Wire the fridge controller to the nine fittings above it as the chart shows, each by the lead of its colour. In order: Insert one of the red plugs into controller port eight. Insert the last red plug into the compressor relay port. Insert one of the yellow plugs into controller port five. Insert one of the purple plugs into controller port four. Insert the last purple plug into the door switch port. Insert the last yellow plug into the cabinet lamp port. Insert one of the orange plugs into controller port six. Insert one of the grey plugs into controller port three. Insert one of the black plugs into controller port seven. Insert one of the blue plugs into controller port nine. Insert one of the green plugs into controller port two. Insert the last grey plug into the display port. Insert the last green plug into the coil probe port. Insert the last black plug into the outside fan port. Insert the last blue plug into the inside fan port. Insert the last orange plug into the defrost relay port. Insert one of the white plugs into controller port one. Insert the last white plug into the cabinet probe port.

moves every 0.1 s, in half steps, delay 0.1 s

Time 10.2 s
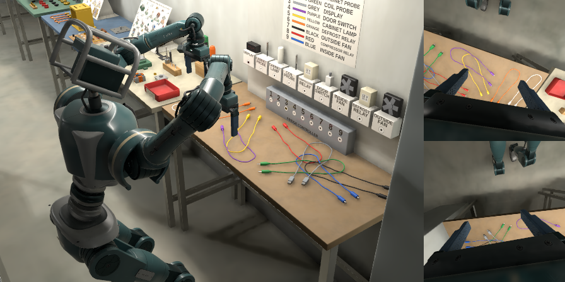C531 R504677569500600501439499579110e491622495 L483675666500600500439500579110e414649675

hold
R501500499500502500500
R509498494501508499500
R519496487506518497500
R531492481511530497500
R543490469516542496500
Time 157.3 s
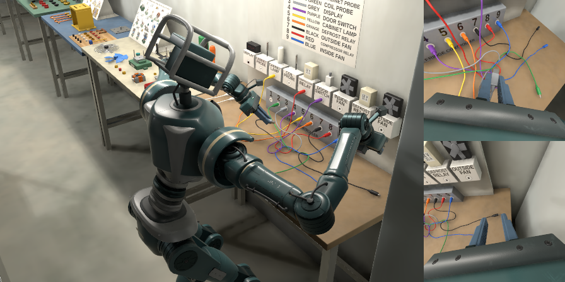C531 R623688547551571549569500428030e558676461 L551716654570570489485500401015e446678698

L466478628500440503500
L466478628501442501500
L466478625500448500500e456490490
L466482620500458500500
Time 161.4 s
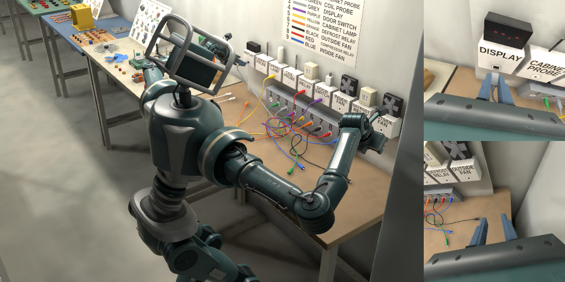C531 R623688547551571549569500428030e558676461 L536701762569557545554500416015e434678696

L513500510
L515500510
L520498512
L520498512
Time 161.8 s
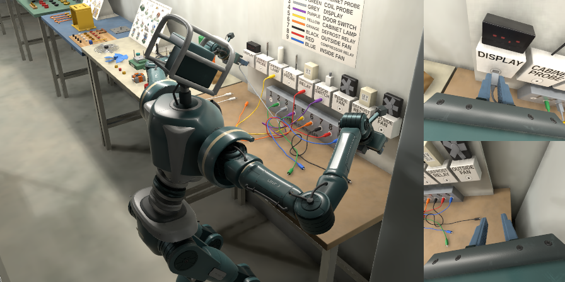C531 R623688547551571549569500428030e558676461 L538702764568558545554500416015e439678697

L517498512
hold
hold
hold
L503498503
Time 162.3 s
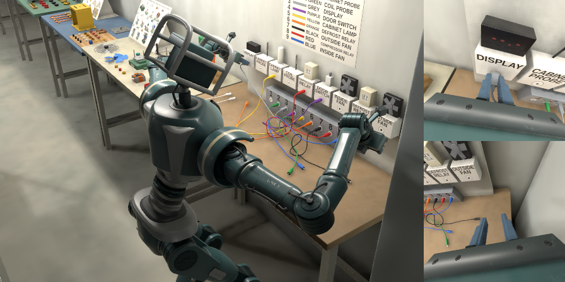C531 R623688547551570549569500428030e558676461 L539701765568558544554500416015e440678697

L499498499
L499498499
hold
hold
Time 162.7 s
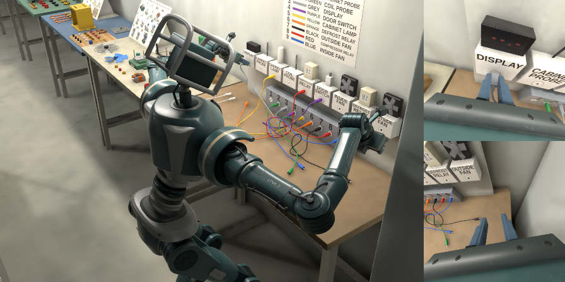C531 R623688547551571549569500428030e558676461 L539702765569557545554500416015e439678697

hold
hold
L499498499
L496496499
hold
hold
L499498499
hold
hold
hold
L500500500
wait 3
L500500500500500500514
L500500500500500500510
hold
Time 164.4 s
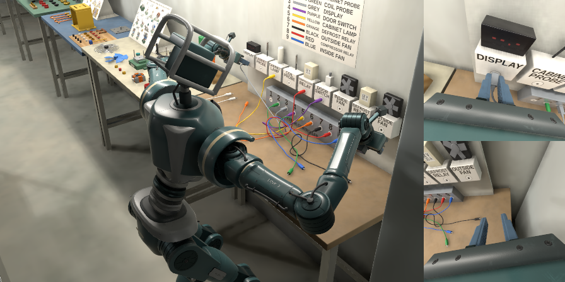C531 R623688547551571549569500428030e558676461 L539702765569557545555500416022e439678697

hold
L499498499
L492490494
L480480488
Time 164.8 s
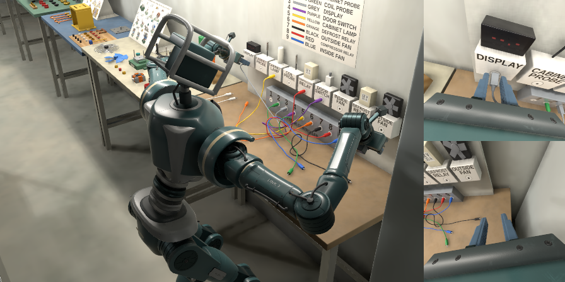C531 R623688547551571549569500428030e558676461 L539701764569557545554500416025e439678697

L462472478
L448470464500502500500
L440476444499508499500
L446490424499518501500
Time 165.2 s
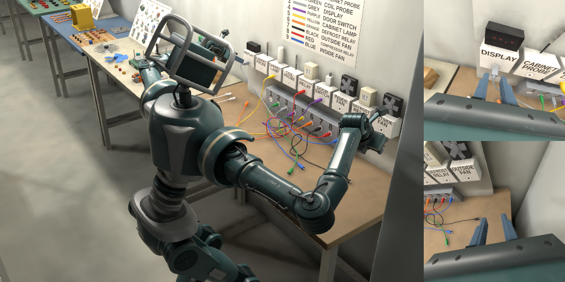C531 R623688547551571549569500428030e558676461 L530695758569557545554500416025e431677695

L476508404499536504500
L510520387497552506500
L534528377496562507500
L545532369497568508500
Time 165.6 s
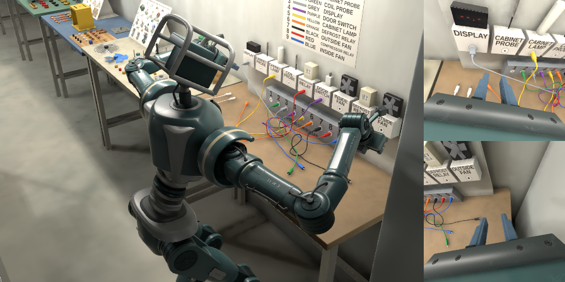C531 R623688547551571549569500428030e558676461 L528698734578560518522500402025e418677690

L550532368499570507500
L550532368499570507500
L548530369500570508500
L547530368501570507500e565502523
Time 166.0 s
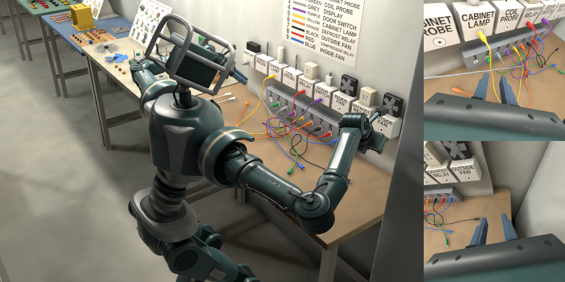C531 R623688547551571549569500428030e558676461 L537705706573564478471500404025e426679694

L545530372501568507500e573500524
L545530372503568506500e586504519
L544530370503568506500e599510515
L544530370504568504500e607508510
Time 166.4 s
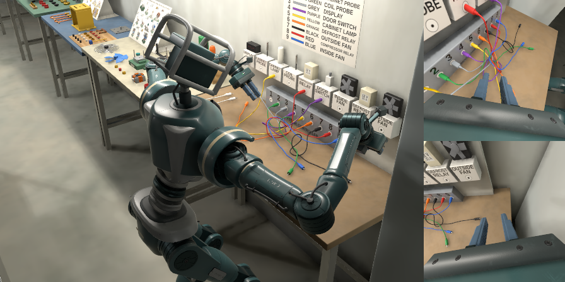C531 R623688547551571549569500428030e558676461 L547711678551568447428500430025e444679697

L543530372504568504500
L541530373507568504500
L543530372506568503500
L544530373507568501500
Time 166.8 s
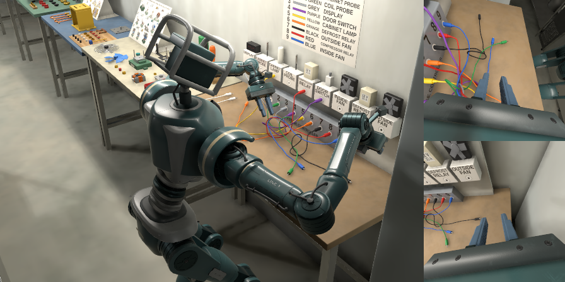C531 R623688547551571549569500428030e558676461 L554717654522571434405500469025e463681697

L543530375507566501500
L541530376507566499500
L540530377507566499500e635504410
L540532383507562499500e624502395
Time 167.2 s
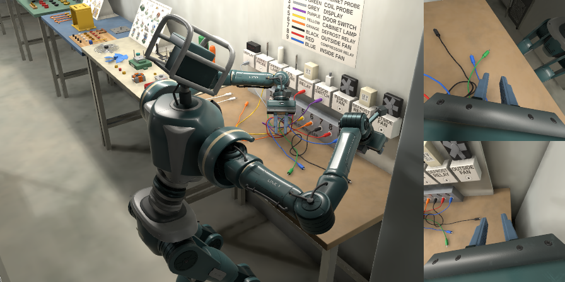C531 R623688547551571549569500428030e558676461 L563723627488575435402500518025e493684685

L539540403506554497500e606504391
L536548431504540496500
L527550465503524497500
L519548490501510499500
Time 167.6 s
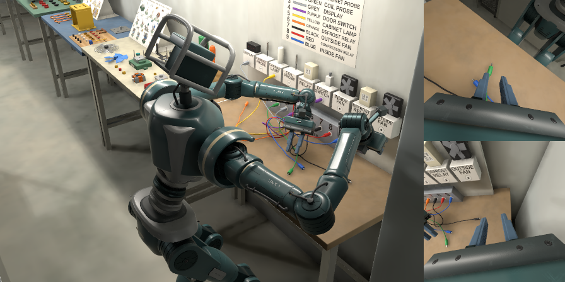C531 R623688547551571549569500428030e558676461 L570732608467577446415500552025e515685663

L513534502
L506520500
L501508501
hold
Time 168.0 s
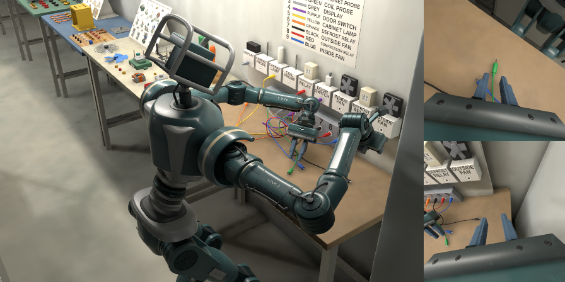C531 R623688547551571549569500428030e558676461 L573738608466577447416500554025e519689657

hold
hold
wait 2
L503500500
hold
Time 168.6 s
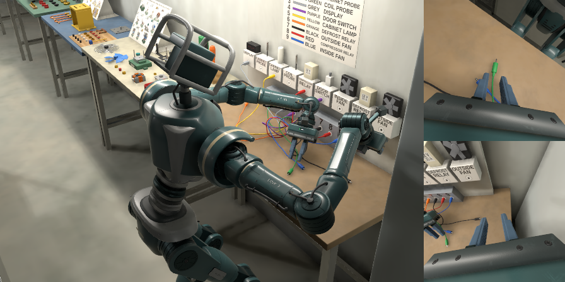C531 R623688547551571549569500428030e558676461 L573738608466578447416500554025e519689657

hold
L499502499
L494508491
L487514481500500500503
